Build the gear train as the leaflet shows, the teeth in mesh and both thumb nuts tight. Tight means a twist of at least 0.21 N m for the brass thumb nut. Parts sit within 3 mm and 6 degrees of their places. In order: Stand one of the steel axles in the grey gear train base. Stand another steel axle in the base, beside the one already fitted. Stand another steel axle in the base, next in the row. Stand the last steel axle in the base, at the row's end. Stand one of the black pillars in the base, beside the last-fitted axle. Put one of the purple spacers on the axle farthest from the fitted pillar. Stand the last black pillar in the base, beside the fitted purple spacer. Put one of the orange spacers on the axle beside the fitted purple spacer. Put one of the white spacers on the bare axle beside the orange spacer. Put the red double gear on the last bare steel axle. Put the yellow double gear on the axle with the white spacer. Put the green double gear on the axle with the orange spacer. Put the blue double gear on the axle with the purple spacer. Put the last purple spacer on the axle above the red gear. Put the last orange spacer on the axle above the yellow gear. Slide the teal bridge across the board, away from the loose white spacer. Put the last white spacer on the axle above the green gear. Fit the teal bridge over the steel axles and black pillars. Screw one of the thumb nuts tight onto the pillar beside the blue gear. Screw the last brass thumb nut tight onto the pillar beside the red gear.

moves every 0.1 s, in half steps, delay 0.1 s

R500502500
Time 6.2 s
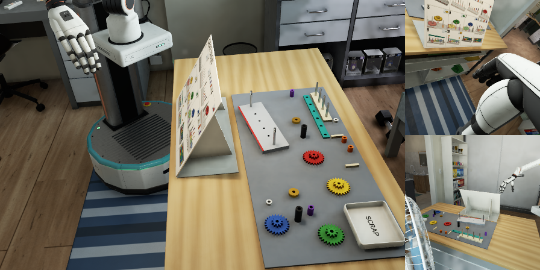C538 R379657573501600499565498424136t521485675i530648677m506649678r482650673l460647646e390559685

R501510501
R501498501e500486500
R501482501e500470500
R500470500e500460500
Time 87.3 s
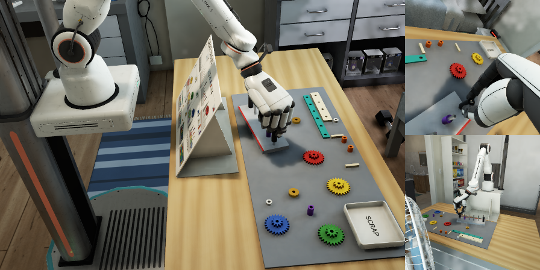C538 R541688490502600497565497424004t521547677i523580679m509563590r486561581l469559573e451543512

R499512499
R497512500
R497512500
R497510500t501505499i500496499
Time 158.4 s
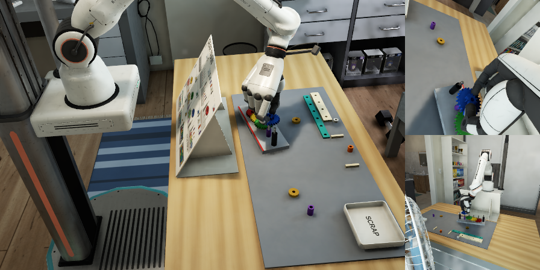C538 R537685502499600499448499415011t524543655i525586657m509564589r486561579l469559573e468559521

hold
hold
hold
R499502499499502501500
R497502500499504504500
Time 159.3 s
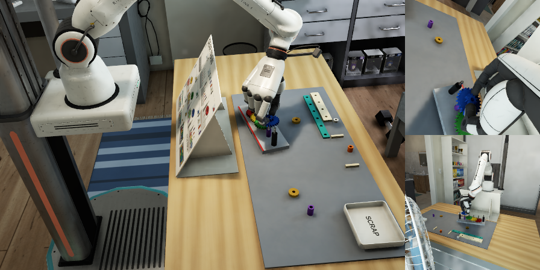C538 R537686502497600499445497416011t524543655i525586657m509564589r486561579l469559573e469561521

R499508499
R499508499
R499510499
R497510500
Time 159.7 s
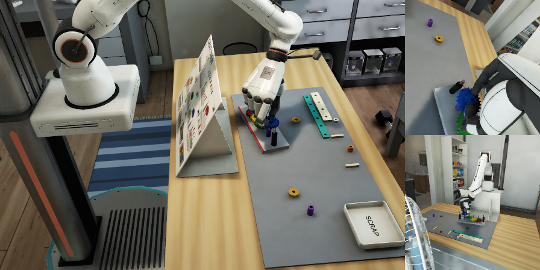C538 R537688502497600499445497416011t524543655i525586657m509564589r486561579l469559573e470562521

R497510500
R497510500
R499512499
R499512499
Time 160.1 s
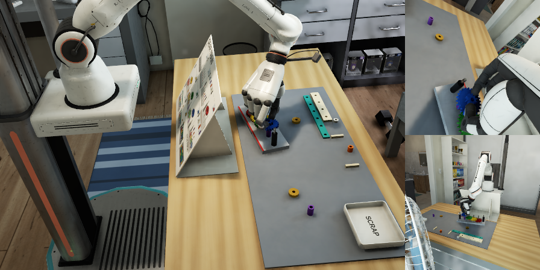C538 R537690502497600499445497416011t524543655i525586657m509564589r486561579l469559573e471563521

R499510499
R497510500
R497510500
R499512499
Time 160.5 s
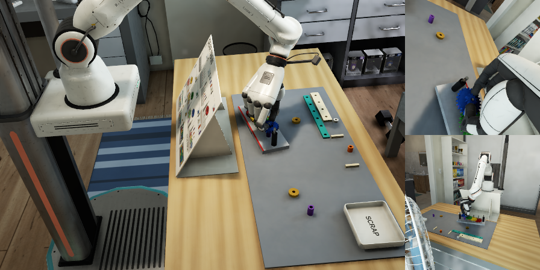C538 R537692502497600499445497416011t524543655i525586657m509564589r486561579l469559573e471564521

R499510499t500502499i500498499
R499508499t500501500i500499500
Rt500499500i500501500
R499502499t500498500i500502500
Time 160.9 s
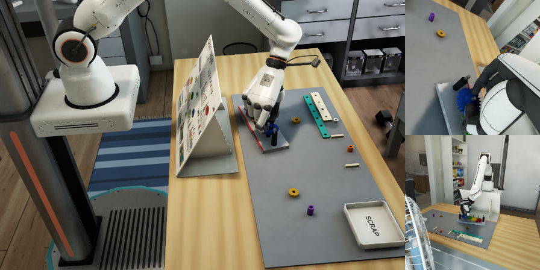C538 R537694502497600499445497416011t524543655i525587657m509564589r486561579l469559573e472565521

Rt500497500i500502500
Rt500497500i500503500
Rt500495500i499507500m500499506r500497504l501498503
Rt500498500m500499508r500496505l500498504
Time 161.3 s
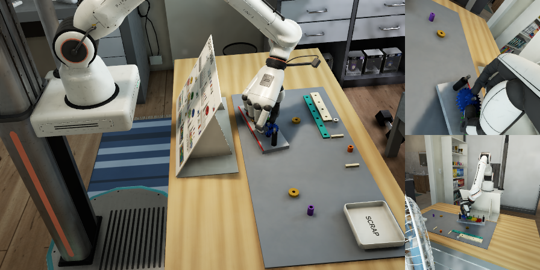C538 R537694502497600499445497416017t524539655i525591657m509564590r486560580l469559573e472565521

Rm500500508r500499507l501497508
R499498499m500500508r500499505l500499505
R498482496m500499507
R498464490m500499506r500500503l501500502
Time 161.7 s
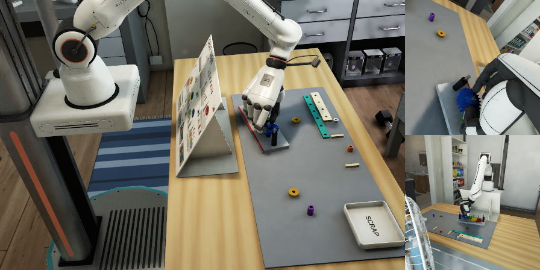C538 R537692501497600499445497416020t524538655i524595657m509563602r486558588l469556580e472564521

R505458462500498500500i500499499r500500503l501500502
R513464430m500500502r500500503l501500502
R519480406500498500500r500500503l500500502
R521492392r500500503l500500502
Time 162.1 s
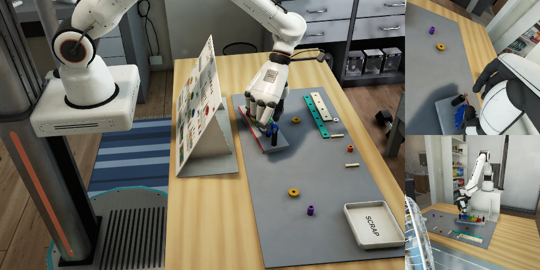C538 R539685491497600499446497416019t524538655i524595656m509562605r486558591l470556582e470561517

R521500386499496499500
R519502387t500502500i500498500l501499501
R520504390499496499500i500499500
R522502390t500507498i501494498m500500497r500500498l501500498
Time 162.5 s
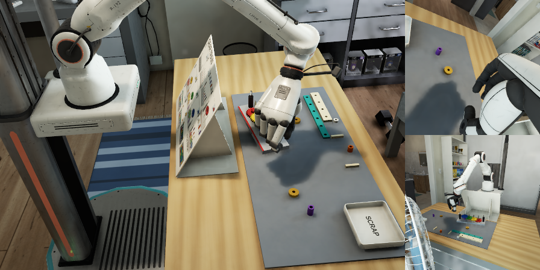C538 R544685467497600499448498415018t524539655i524594656m509562605r486558593l470556584e471563506

R525504390500496497500t500503500i500497500m500500501r500500501l501500500
R527504391t501503499i501496499m500500499r500500499l500500499
R524504394497498497500t500497501i500500501m500500502r500500501l500500501
R524504397497496497500t500500499i500498500
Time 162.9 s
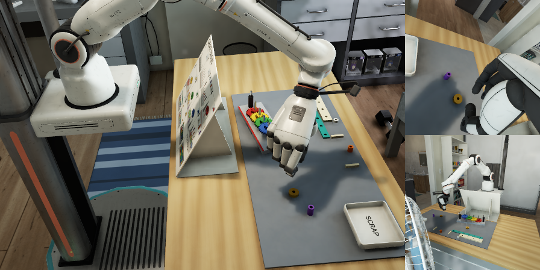C538 R549685443497600500450499413012t525543654i525590656m509562604r486557593l470555584e474570495

R520514404t500505498i501493498m500500497r500500497l500501498
R516528417497498497500t500500501i500501500m500500501r500500501l500500501
R512540449t500499501m500500501
R505542480i499504502
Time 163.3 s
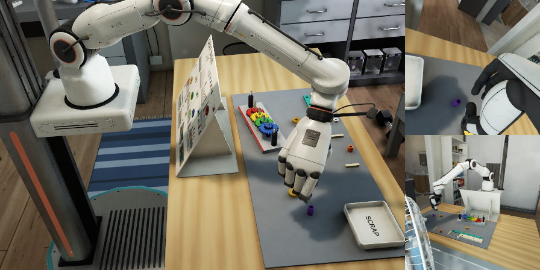C538 R554689423498600500452499413010t525544654i525588655m509561604r486557593l470556584e477580485

R501528499
hold
hold
hold
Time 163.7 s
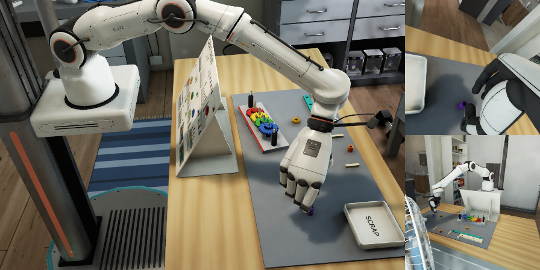C538 R554694422498600499452498412012t524543654i525591657m509561605r486557594l470556585e478585484

hold
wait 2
R499502504
hold
hold
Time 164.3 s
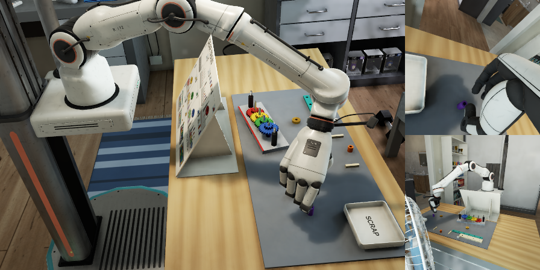C538 R554694422499600499452498413012t524543654i525591657m509561605r486557594l470556585e478584484

R497500500
hold
R499504501
R500516500
R500528500
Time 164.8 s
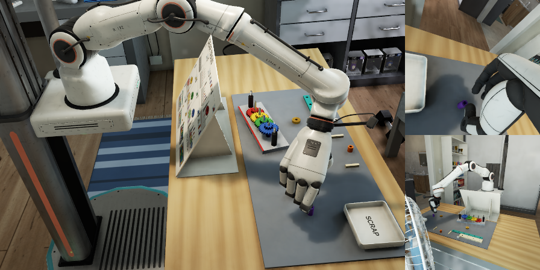C538 R554694423499600499452498413012t524543654i525591657m509561605r486557594l470556585e478584484

R500538500
R499540501
R497534503
R499522501t500507501i501495500
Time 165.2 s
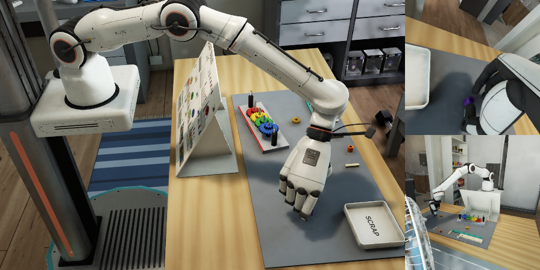C538 R554702423498600499452498413012t524543654i525591657m509561605r486557594l470556585e479590484

R497512500
Rt500506500i501494500
Ri500495500
Ri500495500
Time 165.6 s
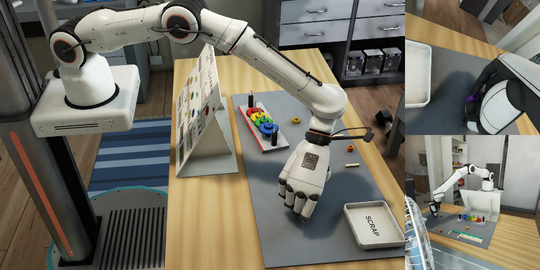C538 R554705423499600499452498413003t524549655i526585657m509561605r486557594l470556585e480591483

R499502501t500501500i500494500
Rt500499499i500498498m500500499r500500499l501500499
Rt500500498m500500496r500500496l501500496
Rt500504498i500497498m500500495
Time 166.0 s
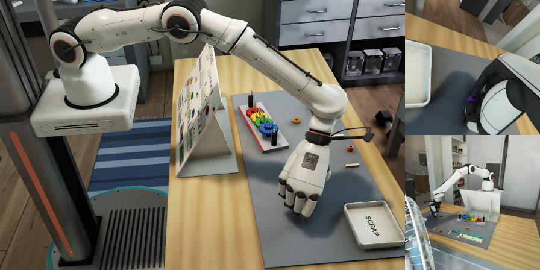C538 R554705423499600499452498413002t524548655i526582657m509561604r486557594l470556584e480591483

Rm500500495r500500496l500500496
Ri500497500m500500496r500500496l500501497
R497492500t501503500m500500496r499501496l500501497
R497474500m500501497
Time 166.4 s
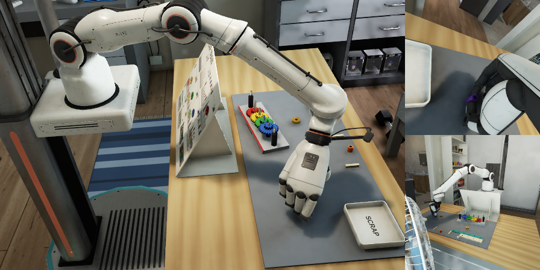C538 R554705423499600499452498412001t524550654i526582657m509562598r486557588l470556579e480591483

R499450501r499502498l500501498
R499428507
R494420524
R487432556
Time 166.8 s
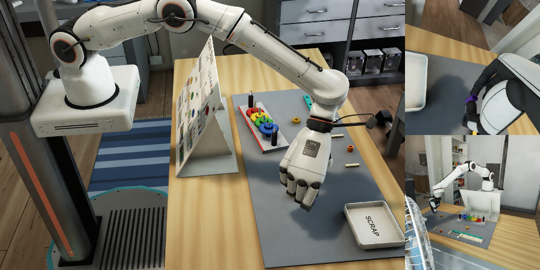C538 R554692424499600498452498412001t525550655i526582657m509563596r486559585l469558577e478584484

R478454583
R473476600499500501500
R470490606
R472494610
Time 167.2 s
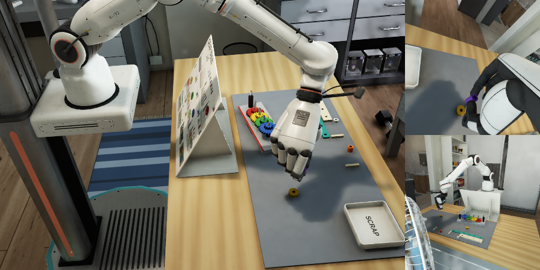C538 R550683442500600498452498412001t525550655i526582657m509563596r485559585l469558577e474570492

R473494606500500503500
R476496603
R476498603
R476498603
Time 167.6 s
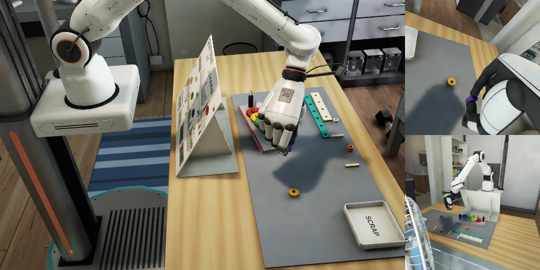C538 R545682464499600497452497412001t525550655i526582657m509563596r485559585l469558577e470562504

R476500603500500503500
R477498604
R477498604
R476496603
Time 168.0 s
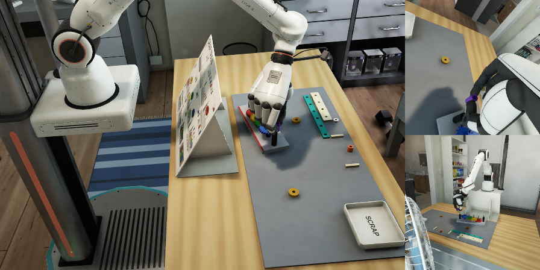C538 R539681490499600496452496412001t525550655i526582657m509563596r485559585l469558577e467558516

R473496603
R472496604501500501500
R475498604
R475498604500500503500
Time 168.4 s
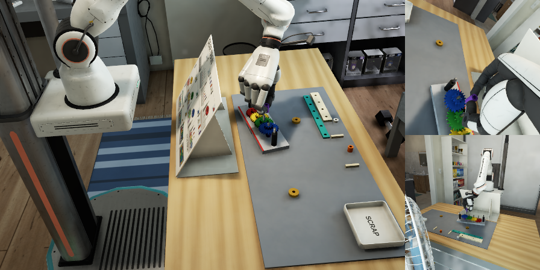C538 R534680510498600496452495412001t525550655i526582657m509563596r485559585l469558577e465556524

R476502600
R478512589
R484522567
R492532536
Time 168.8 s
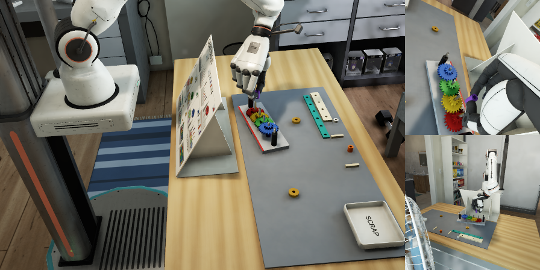C538 R530681530498600495452494412001t525550655i526582657m509563596r485559585l469558577e463557534

R496532513
hold
hold
hold
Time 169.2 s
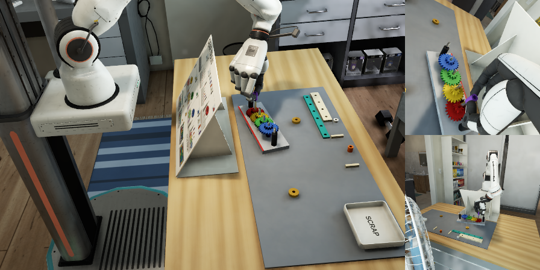C538 R529685534497600495452494412001t525550655i526582657m509563596r485559585l469558577e465561537

hold
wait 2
R498502496
R498502493
hold
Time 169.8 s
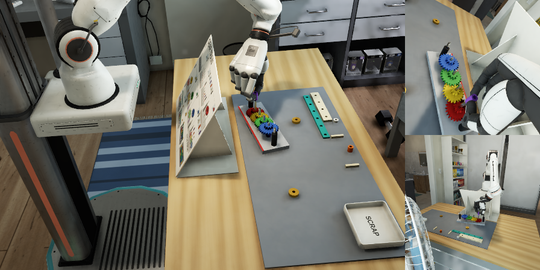C538 R529685533497600496452495412001t525550655i526582657m509563596r485559585l469558577e465560537

hold
hold
R499500501499500501500
R500502503494500503500
R500504503492500503500
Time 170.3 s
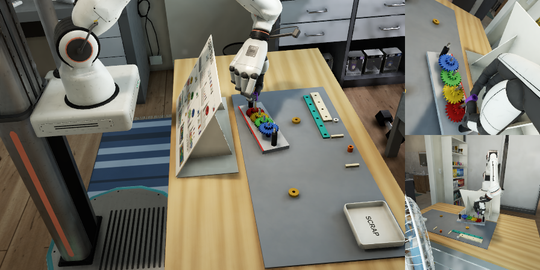C538 R529685533497600495452494412001t525550655i526582657m509563596r485559585l469558577e465561537

R499508501
R497510497
R497508497500500500500
R497508497
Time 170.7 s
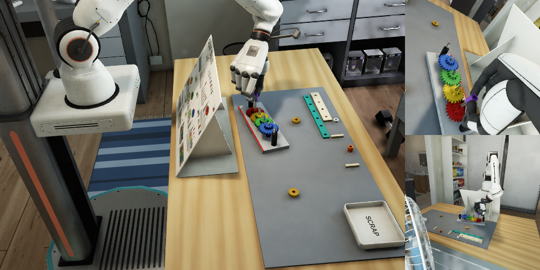C538 R529686533495600491452490413001t525550655i526582657m509563596r485559585l469558577e466563539

R499508499
R499508499
R499510499
R499512499
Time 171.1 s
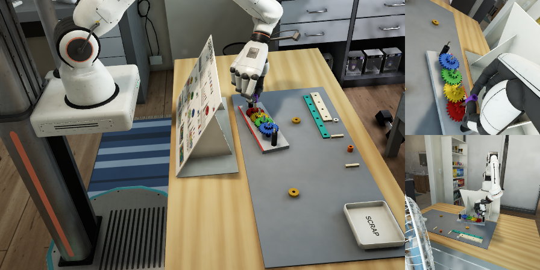C538 R529688533495599491452490413001t525550655i526582657m509563596r485559585l469558577e467565539

R499512499
R499510499
R499508499
R498510496
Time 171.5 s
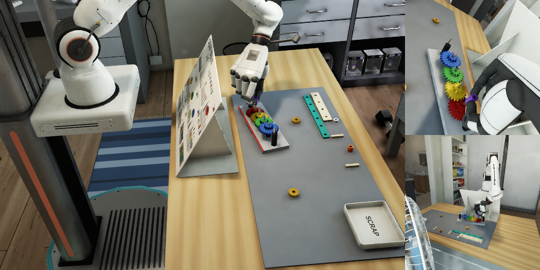C538 R529690534495599491452490413001t525550655i526582657m509563596r485559585l469558577e468566539

R498510496
R497512497
R499510499
R499510499
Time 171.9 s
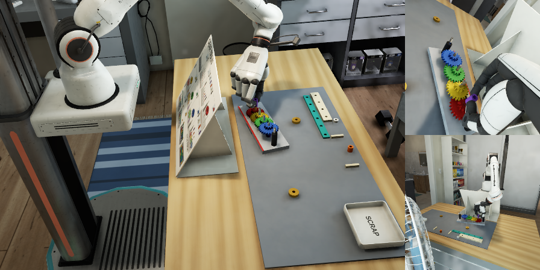C538 R529692533495599491452490413001t525550655i526582657m509563596r485559585l469558577e468567539

R499510499
R499510499
R499510499
R497508497t500502499i500498499
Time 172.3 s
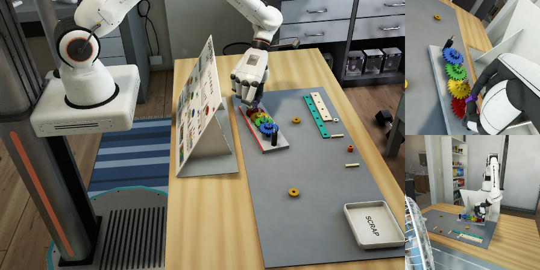C538 R529694533495599491452490413001t525550655i526582657m509563596r485559585l469558577e469568540

R497508497t500501500i500499500
Rt500499500i500501500
Rt500498500i500502500
Rt500497500i500503500
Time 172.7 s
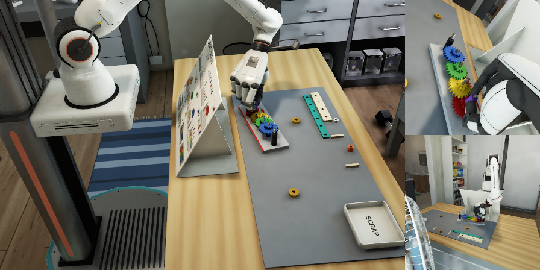C538 R529696533495599491452490413003t524549655i525583657m509563596r485559585l469558577e469569540

Rt500497500
Rt500495500i499506500m500500503r500499503l500499502
Rt500497500i499505499m500499506r500500503l501498504
Rm500499507r500500503l501498504
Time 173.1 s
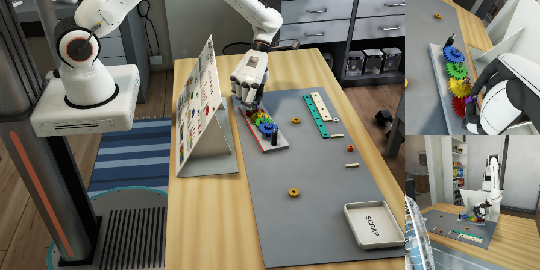C538 R529696533495599491452490413008t524545655i525586657m509563596r486559586l469557577e469569540

Rm500500503r500500503l501499504
R500498497m499500503r500500503
R500480497m499500503r500500503l501500503
R505460494500498500500
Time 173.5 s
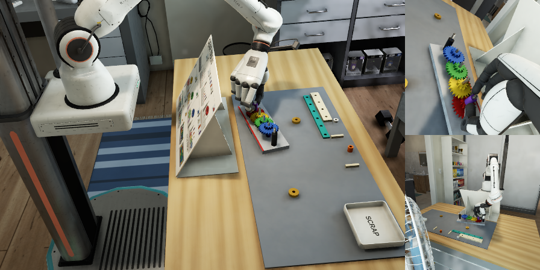C538 R529696533495599491452490413011t524543655i525590657m509562602r486558590l470555583e469569540

R525442479501490499500i500499500r500499502
R548444463503480500500
R569466446503472500500
R581492436501466501500
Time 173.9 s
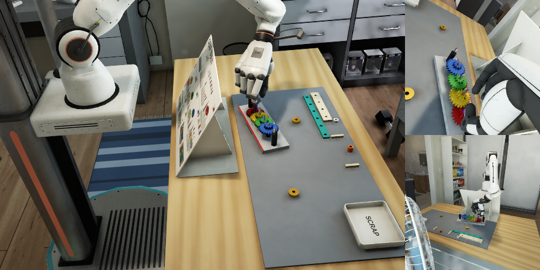C538 R535685529496600492459491409011t524543655i525590657m509561605r486558593l470555584e467563536

R585504431503464500500
R586504430503464497500
R586502430501464496500
R588500431501462496500
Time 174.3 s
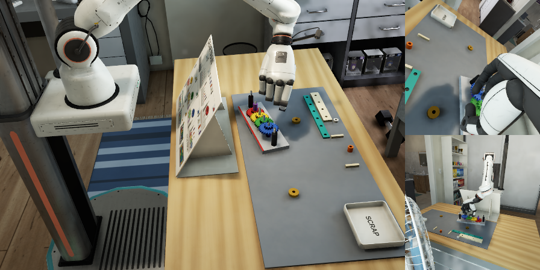C538 R553684516496600494484493402011t524543655i525590657m509561605r486558593l470555584e471566530

R586502430503462497500
R583502430503464497500
R583500430503464497500
R586500433504462496500
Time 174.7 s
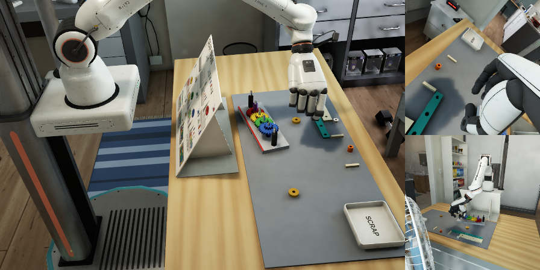C538 R572684501497600495511496401011t524543655i525590657m509561605r486558593l470555584e475570522

R585502434503464494500
R584512436503466494500
R571534446503470494500
R552552461501478496500
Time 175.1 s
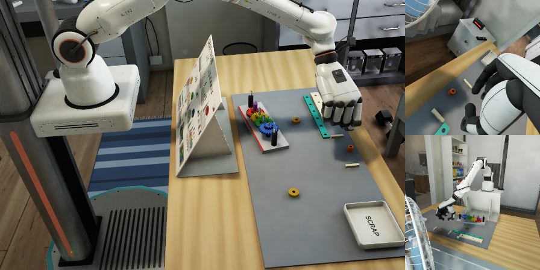C538 R590684487498600498537498407011t524543655i525590657m509561605r486558593l470555584e480578513

R529554480501488496500
R513542495
R501524501500498494500
hold
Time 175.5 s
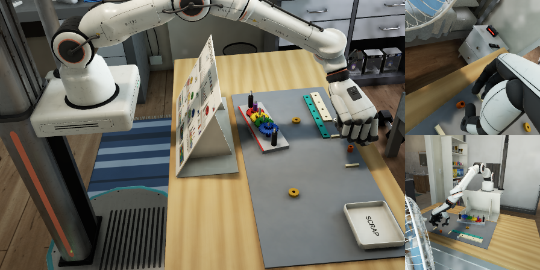C538 R598694482499600499547500412011t524543655i525590657m509561605r486558593l470555584e484589510

hold
hold
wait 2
R499500501
hold
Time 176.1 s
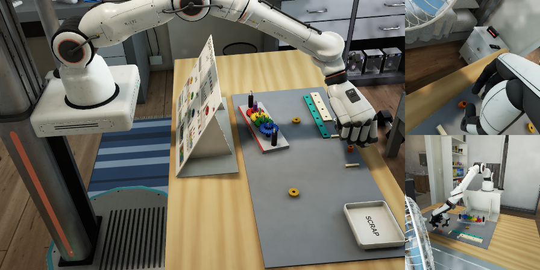C538 R598695482501600499548498412011t524543655i525590657m509561605r486558593l470555584e484588510

hold
R497504500
R497512500
R497524500
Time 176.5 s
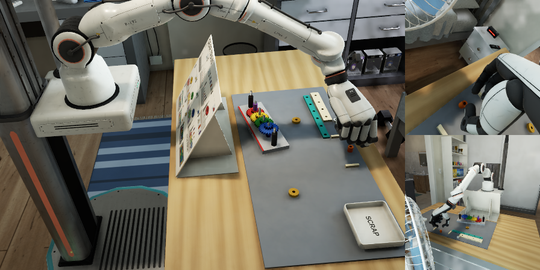C538 R598695482501600499548498412011t524543655i525590657m509561605r486558593l470555584e484588510

R499536499
R499542499
R499536499
R499526499t500503500i500497500
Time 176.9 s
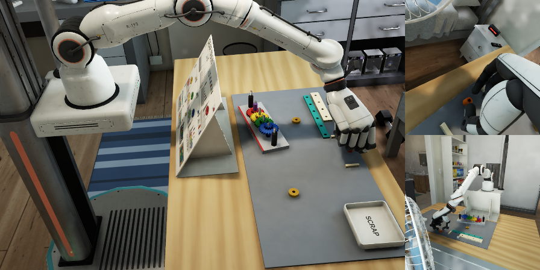C538 R598702482500600499548499412011t524543655i525590657m509561605r486558593l470555584e485593510

R499514499t500505500i501495500
R497508500i501494500
Rt500503500i501494500
R499502501t500502500i500494500
